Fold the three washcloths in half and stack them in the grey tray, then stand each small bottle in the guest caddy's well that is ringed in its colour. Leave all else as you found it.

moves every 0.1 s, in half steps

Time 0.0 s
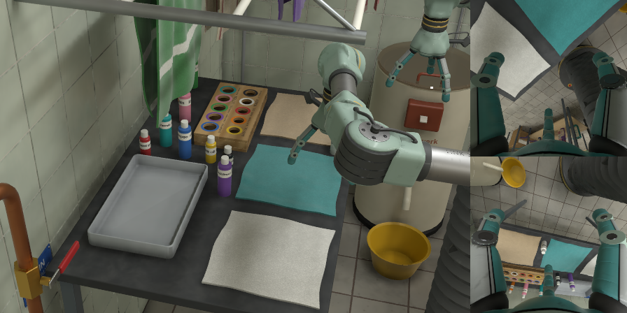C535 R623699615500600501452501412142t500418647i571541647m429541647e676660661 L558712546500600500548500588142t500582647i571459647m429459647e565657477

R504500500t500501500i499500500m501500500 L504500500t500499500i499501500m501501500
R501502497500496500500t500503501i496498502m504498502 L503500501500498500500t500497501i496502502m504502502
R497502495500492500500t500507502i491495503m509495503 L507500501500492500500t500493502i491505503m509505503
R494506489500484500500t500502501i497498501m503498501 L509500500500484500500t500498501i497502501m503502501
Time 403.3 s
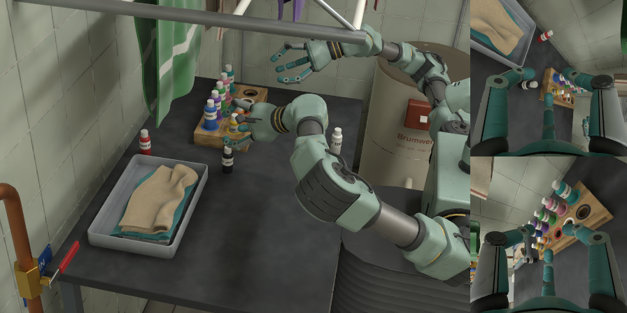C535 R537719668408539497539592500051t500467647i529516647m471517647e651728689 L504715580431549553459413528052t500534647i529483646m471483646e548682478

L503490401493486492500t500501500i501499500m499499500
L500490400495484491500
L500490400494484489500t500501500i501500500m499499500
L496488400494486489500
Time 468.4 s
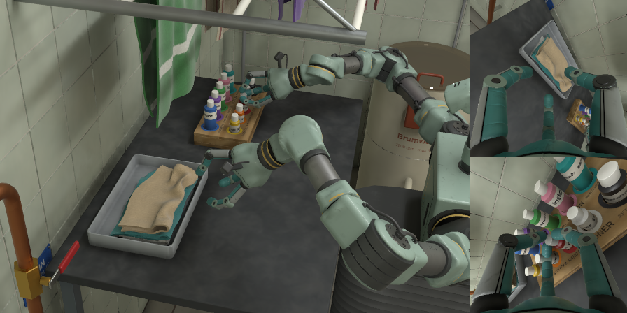C535 R512734656413545520545589493014t500487643i515505644m485505644e619722684 L494711519430567525437426522059t500538647i532482646m468481646e564685442

R502508499
hold
R502504499
hold
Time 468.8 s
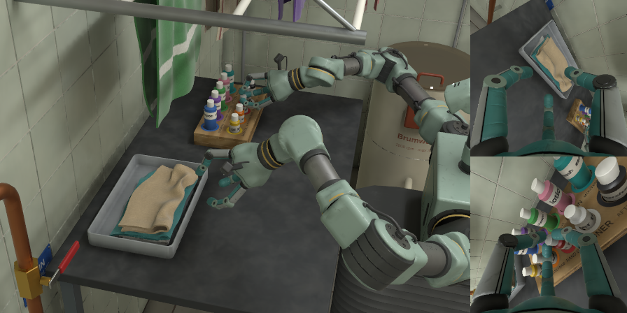C535 R512735656413546520545589493014t500487643i515505644m485505644e619723684 L494711519430567525437426522059t500538647i532482646m468481646e564685442

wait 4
Ri492499497
hold
hold
hold
R502494499m508499497
R502492499t500497501i495501498m505501498
R502490499t500493503i501504501m499504501
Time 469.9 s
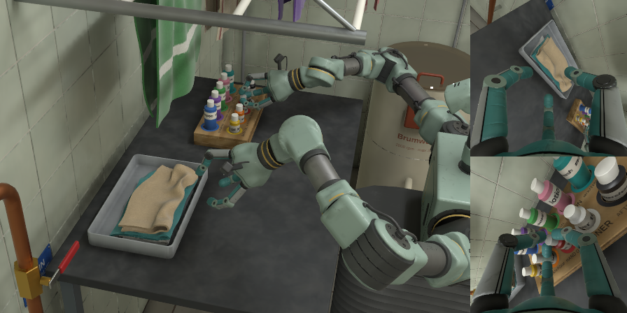C535 R512735656413546520545589493014t500487643i515505644m485505644e619723684 L494711519430567525437426522059t500538647i532482646m468481646e564685442

R502488499t500489504i506507503m494507503
R502486499t500489503i508507502m492507502
R504486498t500493501
R505484497t500495500i505503500m495503500
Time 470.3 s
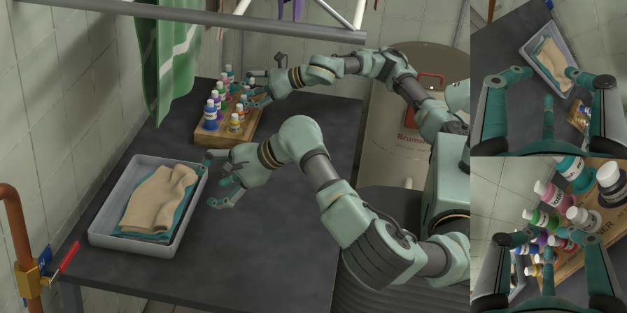C535 R512734656413545520545589493035t500474647i522513647m478512646e619722684 L494711519430567525437426522059t500538647i532482646m468481646e564685442

R508484498
R512482496
R516480496t500498500i502501500m498501500
R526474493
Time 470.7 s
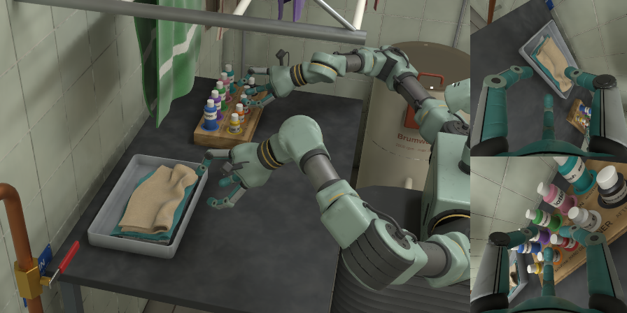C535 R514732655413546520545589493041t500472646i525514646m475514646e620721684 L494711519430567525437426522059t500538647i532482646m468481646e564685442

R537468493t500497500i502501500m498502500e522480504
R548464497498496501500i502501500
R554464503496492502500t500497500i503502500m498502500
R558468507496488502500i502501500
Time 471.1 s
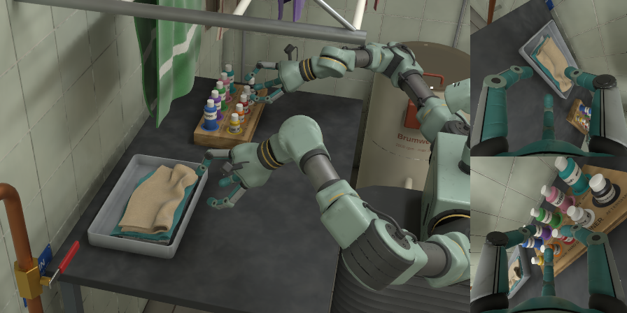C535 R520727655413545518545589493046t500468646i527516647m473516646e625719685 L494711519430567525437426522059t500538647i532482646m468481646e564685442

R560470515496488502500t500497500i503502500m497501500 L502498499
R563472516497486504500i502501500
R564474518497488504500t500497500i503502500m497502500
R564478518499488503500
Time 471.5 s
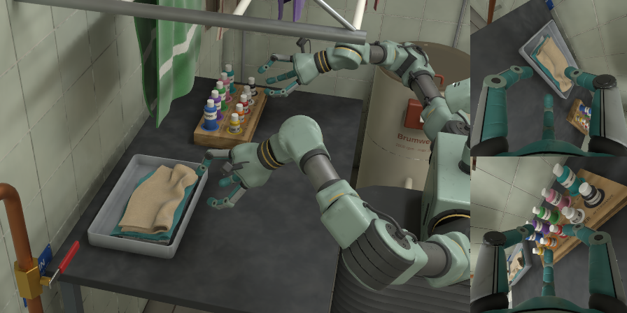C535 R530723657411544512544590495053t500465646i530517647m470517646e636721688 L494711519430567525437426522059t500538647i532482646m468481646e564685441

R565480519498488501500t500496500i503502500m496502500
R565482519500488500500
R567484518500488500500t500496500i504502500m496502500
R566484517500490500500
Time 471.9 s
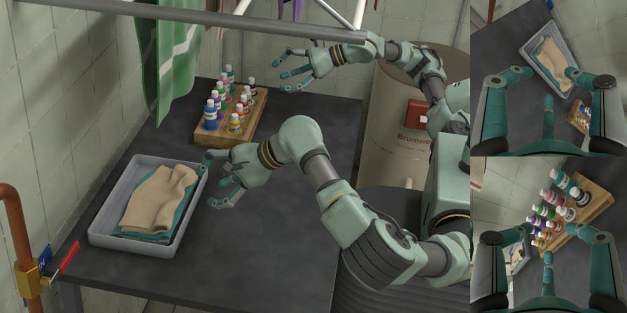C535 R540720660410544506544590497061t500461646i533519647m467519646e648724689 L494711519430567525437426522059t500538647i532482646m468481646e564685441

R566486517500490500500t500497500i504502500m497502500
R564488518500490500500
R560490518500490500500t500498500m498501500
R549492514t500498500
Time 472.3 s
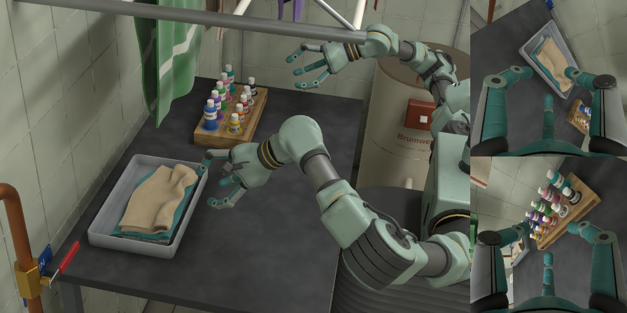C535 R550719663410544501544590499068t500458646i536521647m464521646e658727689 L494711519430567525437426522059t500538647i532482646m468481646e564685442

R535494510500494500500
R521496505
hold
hold
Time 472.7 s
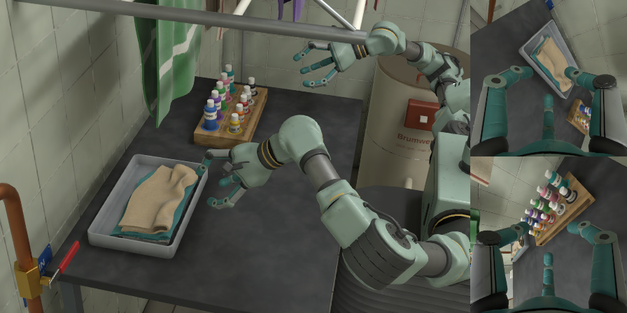C535 R554718664410544499544590501069t500457646i537521647m463521646e663728688 L494711519430567525437426522059t500538647i532482646m468481646e564685442

hold
hold
hold
hold
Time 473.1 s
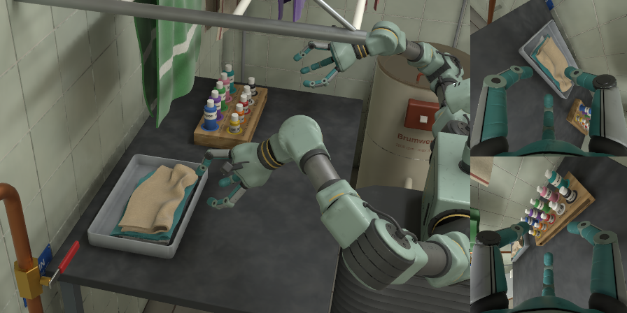C535 R554718664410544498544590501069t500457646i537521647m463521646e663728688 L494711519430567525437426522059t500538647i532482646m468481646e564685442

hold
hold
hold
hold
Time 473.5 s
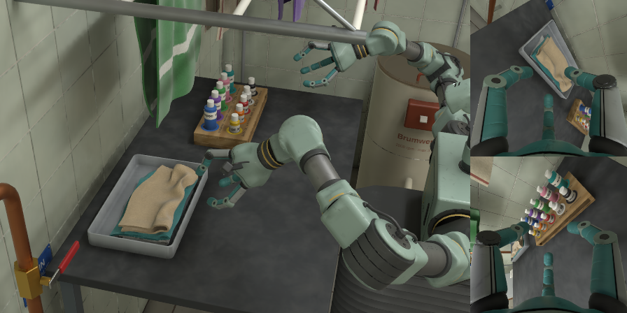C535 R554718664410544499544590501069t500457646i537521647m463521646e663728688 L494711519430567525437426522059t500538647i532482646m468481646e564685442

done
